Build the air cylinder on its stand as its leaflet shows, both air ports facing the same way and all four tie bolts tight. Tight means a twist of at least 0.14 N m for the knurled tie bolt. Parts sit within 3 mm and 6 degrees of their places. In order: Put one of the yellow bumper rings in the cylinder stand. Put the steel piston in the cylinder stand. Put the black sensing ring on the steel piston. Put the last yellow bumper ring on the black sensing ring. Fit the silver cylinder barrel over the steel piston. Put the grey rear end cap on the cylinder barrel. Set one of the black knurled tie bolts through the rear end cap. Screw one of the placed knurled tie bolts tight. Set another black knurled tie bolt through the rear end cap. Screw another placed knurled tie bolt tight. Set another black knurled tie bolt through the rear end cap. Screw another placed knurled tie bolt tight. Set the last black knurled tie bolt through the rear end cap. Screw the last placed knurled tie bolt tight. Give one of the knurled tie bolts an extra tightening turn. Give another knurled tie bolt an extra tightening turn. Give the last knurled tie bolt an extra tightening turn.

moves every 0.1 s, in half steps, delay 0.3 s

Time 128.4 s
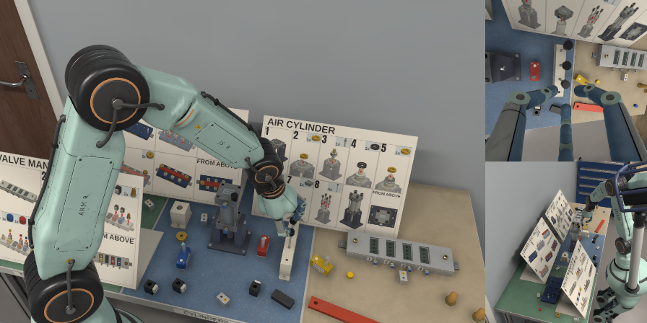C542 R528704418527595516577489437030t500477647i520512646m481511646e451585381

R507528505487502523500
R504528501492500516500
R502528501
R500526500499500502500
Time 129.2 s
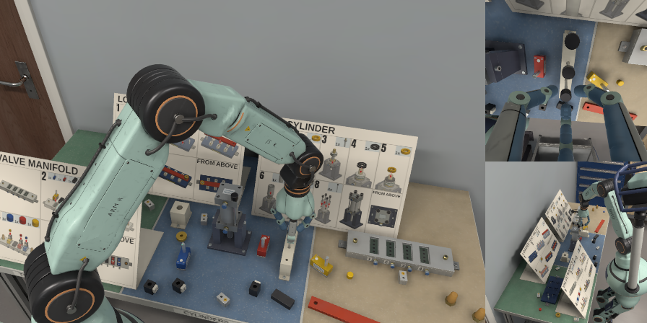C542 R531715419500600500578500438030t500477647i520512646m481511646e469598390

hold
Rt500505500
Rt500504500i496498500m504498500
Rt500504500i496498500m504498500
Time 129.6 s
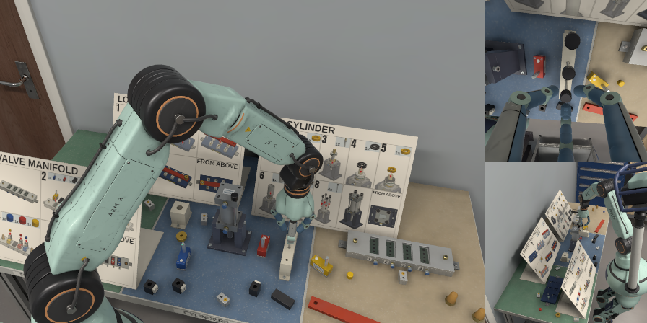C542 R531715419500600500578500438025t500480646i518511647m482510646e469599390

Rt500505500i496498500
Rt500499500i499500500m504498500
Rt500502499i496498498m503498499
Rt500506497i491495495m508495496
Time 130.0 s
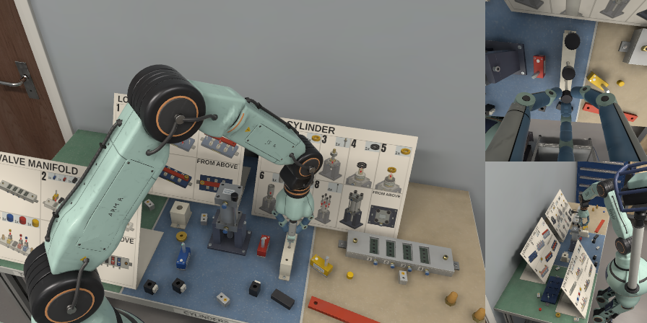C542 R531715419500600500578500438016t500485647i514508647m486508647e469599390

Rt500510495i487493493m511494493
R500496500t500508497i490494495m509495495
R500476500t500507497i491494495m508496495
R500452500
R500438500
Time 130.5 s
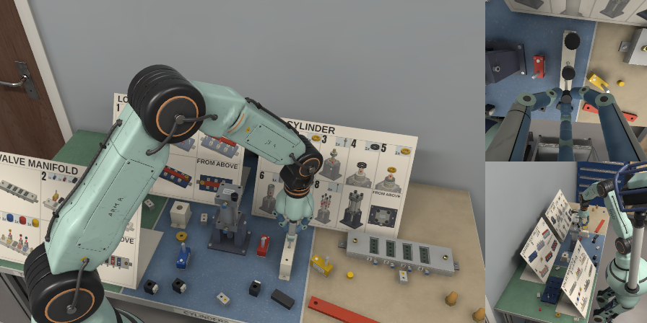C542 R531715419500600500578500438013t500485646i513508646m488507646e469599390

R497432501499498502500
R492424505499492502500
R480420512500484500500
R460418521500476500500
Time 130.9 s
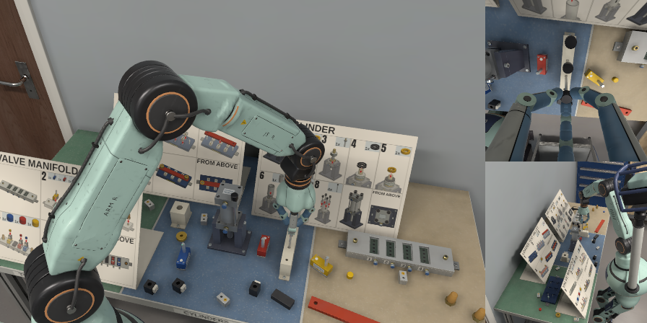C542 R531707419500600500578500438013t500486646i513508646m488507646e465595388

R444418530500470500500t500508496i490493494m510495495
R437422536499468502500t500509496i490492494
R434426537499468502500t500510495i488492493m511494494
R429430539499468502500i488491493m512493494
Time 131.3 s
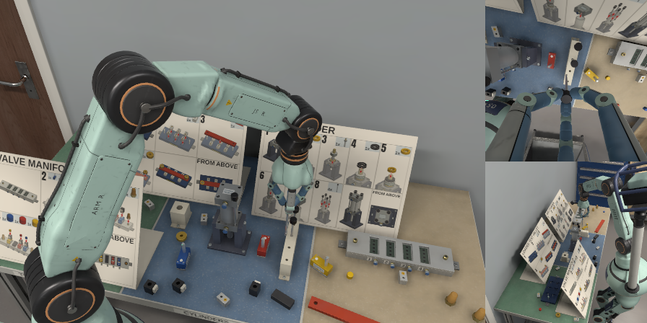C542 R526689422500600501585500447013t500486646i513508646m488507646e456589385

R425434540499468502500
R422438543500468500500
R421446545500470500500
R421466545499470502500
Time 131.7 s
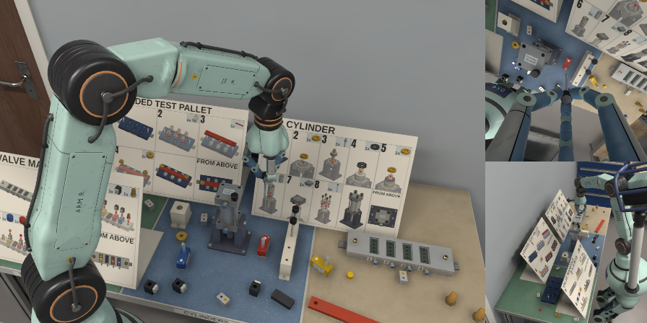C542 R511672430500600500595500469013t500486646i513508646m488507646e444583381

R426488542501472503500
R453514527501480503500
R481530510499482502500
R497522503499454502500t500509496i490492495m510495495
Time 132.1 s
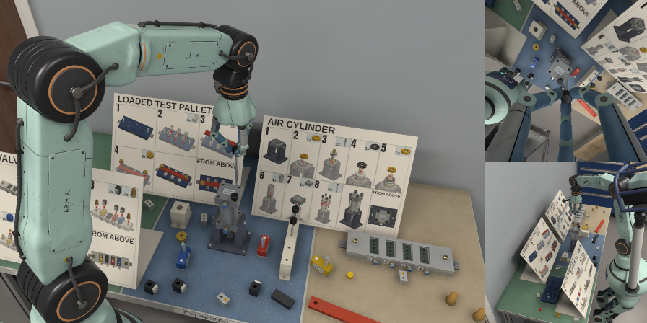C542 R494661439501600500600499493013t500486646i513507646m488507646e434580378

R500508500501420503500t500507497i492494496m508496496
R500500500502404501500i491493495
R500500500502400501500t500509496i489492494m509494495
R502500501499402502500t500510495i488492493m511494494
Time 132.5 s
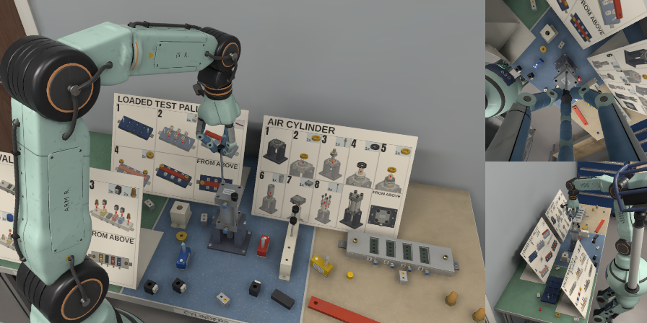C542 R487665443500600499599500516013t500486646i513507646m488507646e433580379

R502500501499402502500i487491492m511493493
R499500502500400500500
R498500499502400501500
R500500500502402501500m511494494
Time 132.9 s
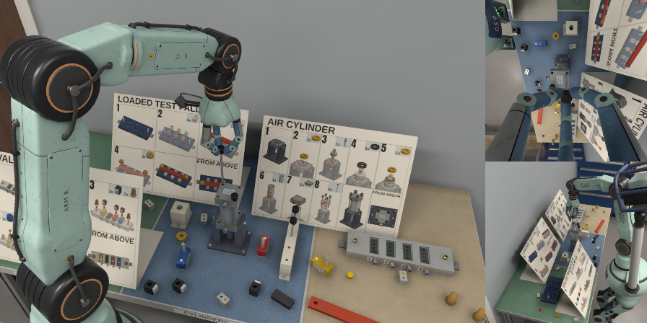C542 R487665443500600500562500578013t500486646i513507646m488507646e433580379

R502500501500408500500
R500500500500442500500
hold
Rt500509495i490493494m509495495
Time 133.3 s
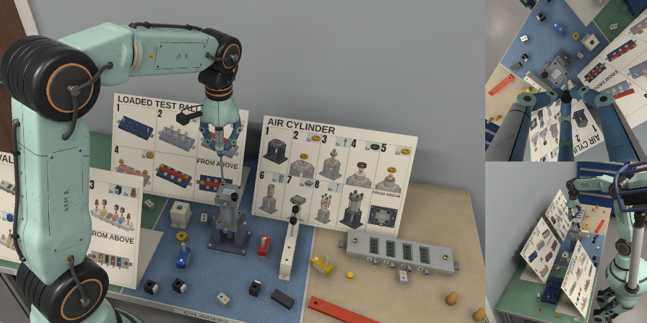C542 R487665443500600500491500600013t500486646i513507646m488506646e433580378

Rt500507496i492494495m507496496
hold
R501502503497500501500
R501506503
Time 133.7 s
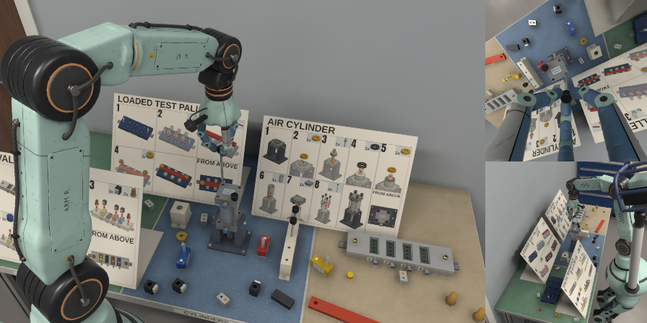C542 R487665443500600500466500594013t500486646i513507646m488507646e433580378

R501508503
R500508500
R500508500
R500508500
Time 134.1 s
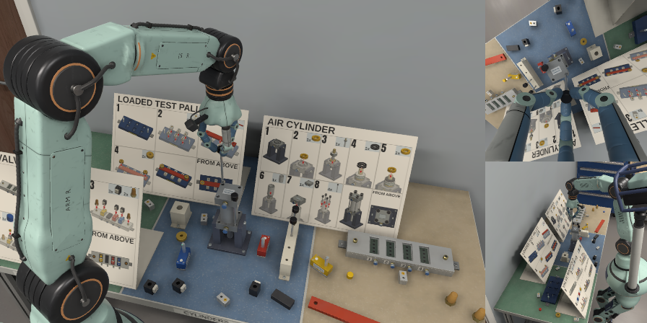C542 R487666443499600499466501594013t500485646i513507646m488507646e433580379

hold
hold
hold
R500518500
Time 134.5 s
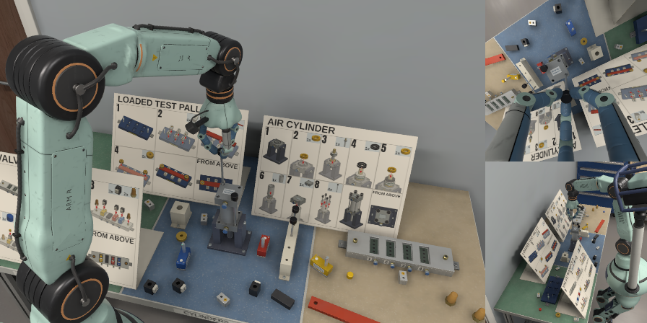C542 R487668443499600499466501594013t500485646i513507646m488507646e434580380

R500540500
R500558500
R500566500
R500568500t500509496i491492495m509495495
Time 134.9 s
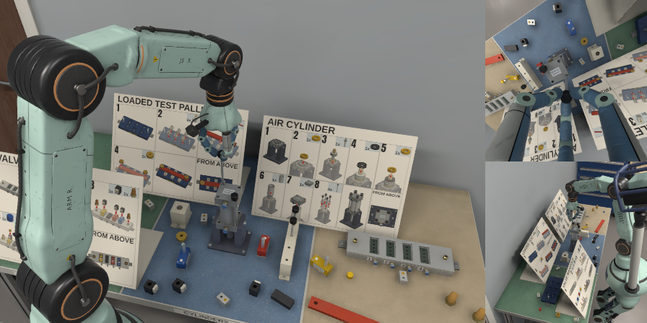C542 R487671443499600499466501594013t500485646i513507646m488507646e434581380

R500562500t500510496i490492494m510494495
R500544500t500511495i488491493m511494494
R500526500
hold
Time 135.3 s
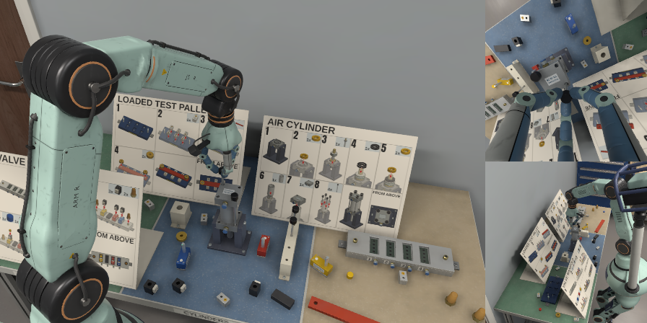C542 R487685443499600499466501594013t500485646i513507646m488507646e437582384

R501502498m511493494
hold
R500500500
hold
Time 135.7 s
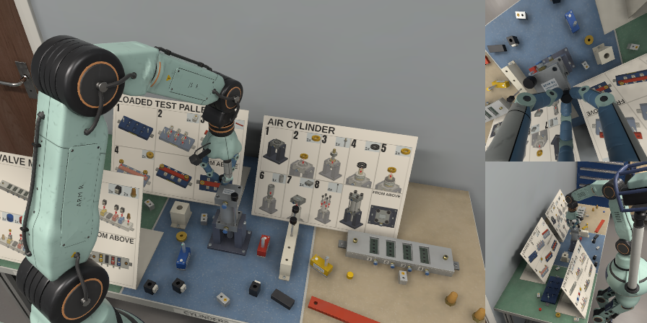C542 R487690443499600499466501594013t500486646i513507646m488507646e439584386

R500502500t500508496i492493495m507496496
R500504500i492494496m506496497
R500506500
R500506500
R500506500i490493494m507495496
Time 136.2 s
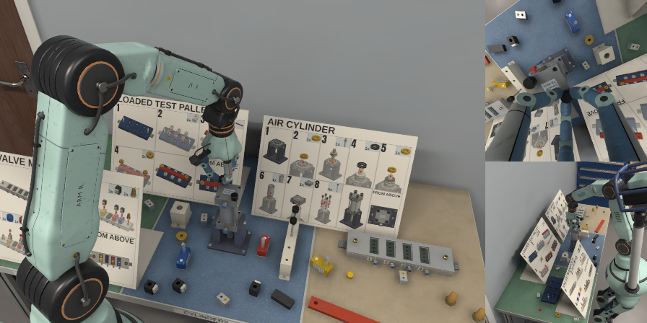C542 R487691443499600499466501594013t500486646i514507646m488507646e439584386

R500506500
R500500500t500509495i488492493m509495495
hold
hold
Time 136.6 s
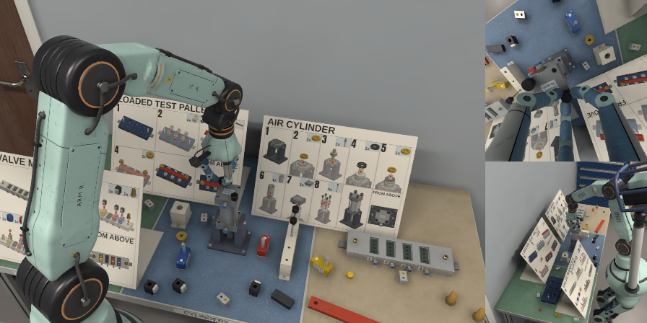C542 R487692443499600499466500594013t500486646i514507646m488506646e439584387

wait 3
R500500500498544499500
R498500499498586499500
R498500499501600498500t501510496i487491493m510495495
R498500499501604498500t501511495
R497500501499604497500t501511495
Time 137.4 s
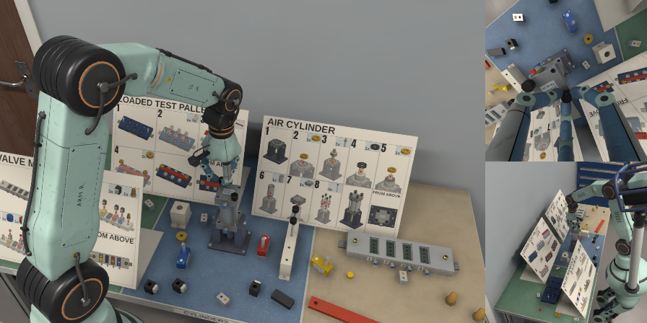C542 R487692443499600499479501598013t500486646i514507646m488506645e439584387

R499500502499604497500t501511495
R499500502501604498500
R499500502501602498500
R499500502501604498500
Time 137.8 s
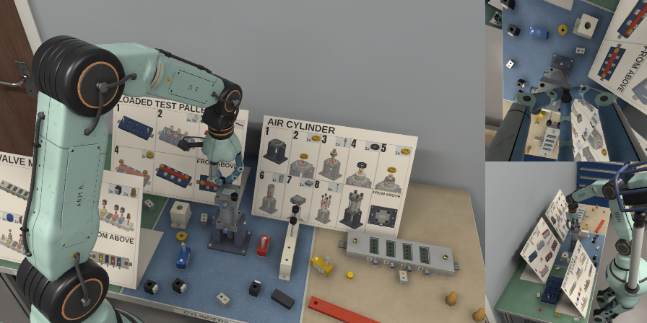C542 R487692443500600499553501585013t500486646i514507646m488506646e439584386

R499500502501604498500
R501500503500604500500
R501500503500604500500
R501500503501602498500
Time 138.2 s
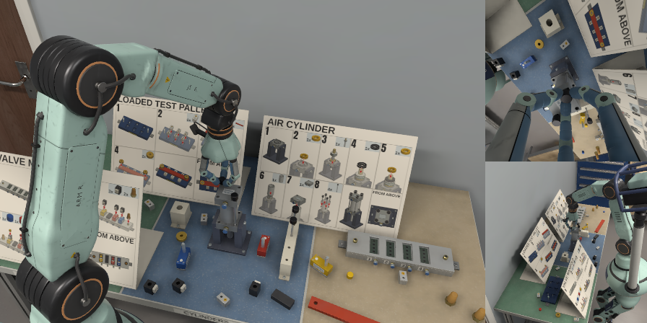C542 R487692443500600500598500522013t500486646i514507646m488506646e439584386

R501500503501602498500
R503500503500604500500
R504500501500604500500
R504500501499604497500
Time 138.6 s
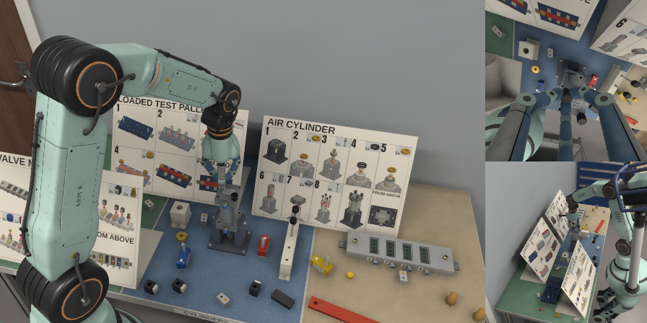C542 R487692443500600500584500446013t500486646i514507646m488506646e439584386

R504500501499602497500
R502500501501604498500
R503500499500596500500t501508496i491493495m509496496
R503500499500556500500t500503499i497498499m503499499
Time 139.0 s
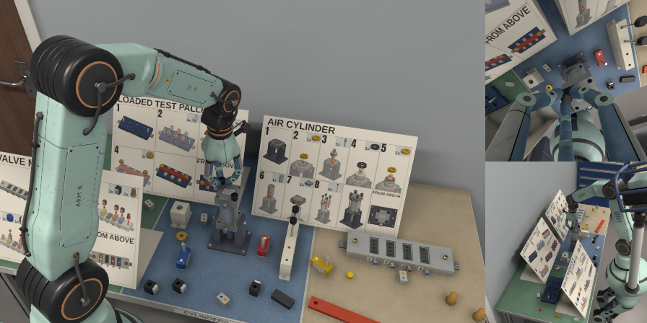C542 R486692443500600500522500402013t500486646i513507646m488506646e439584386

R503500499500508500500t500499500i501501500m499501500
R503500499500454500500t500497500i503501500m497501500
R503502499500412500500
R502500501500396500500
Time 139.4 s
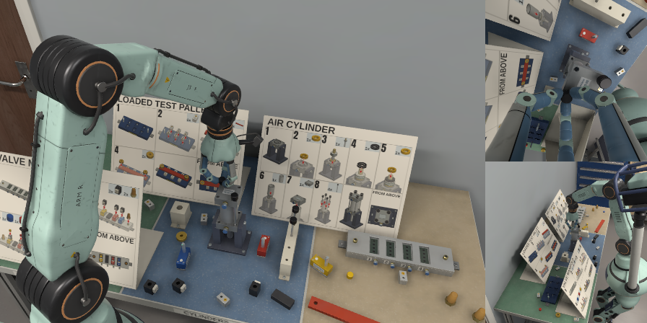C542 R487692443500600500460500409013t500486646i514507646m488507646e439583386

R500500500500394500500t500499500
R500500500500394500500
R500500500502392501500
R500498500502392501500t500499500i500501500m499501500
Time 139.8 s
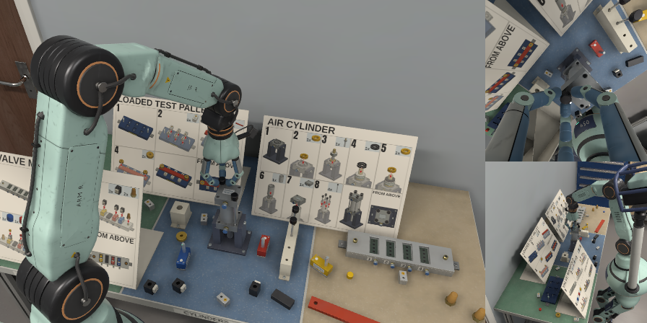C542 R487692443500600500512500401019t500483646i516508646m484508646e439584386

R500498500500394500500
R500500500499394502500m499502500
R500500500499394502500
R500500500500392500500t500499500
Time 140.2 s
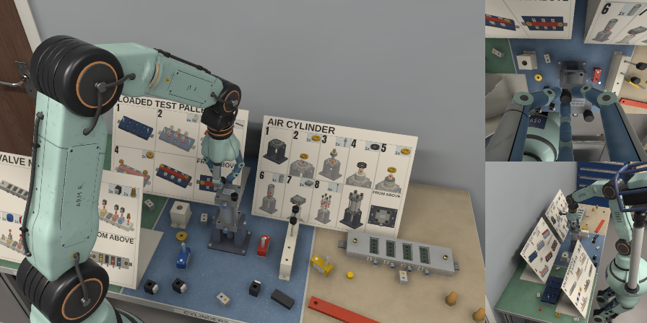C542 R487691443500600500580500441020t500482646i517509646m484508646e439583386

R500500500502392501500
R500500500501394503500
R500500500500394500500
R500500500500392500500
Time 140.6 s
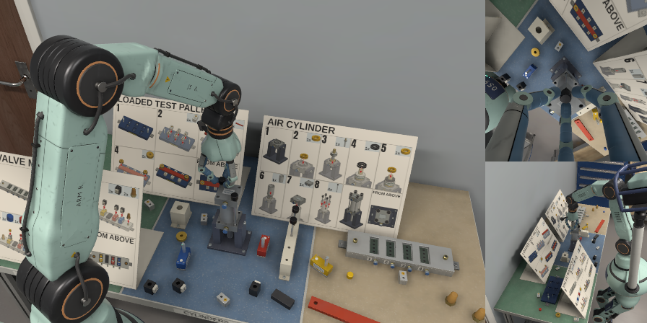C542 R487691443500600500596500528022t500481646i516509647m484510646e439583386

R500500500500394500500
R500500500500394500500
R500500500500394500500
R500500500499394502500
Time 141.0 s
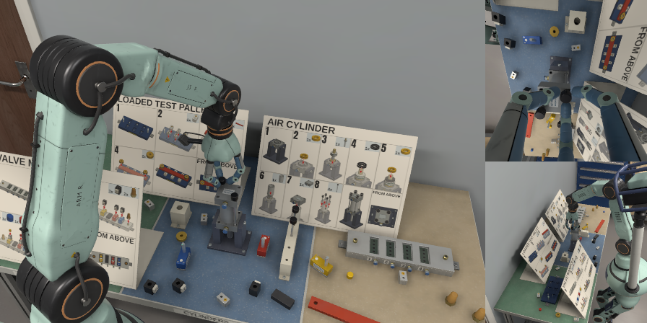C542 R487691443500600500555500584022t500481646i516509647m483510646e439583386

R500500500499394502500
R500500500500392500500
R500500500502392501500
R500500500502394501500
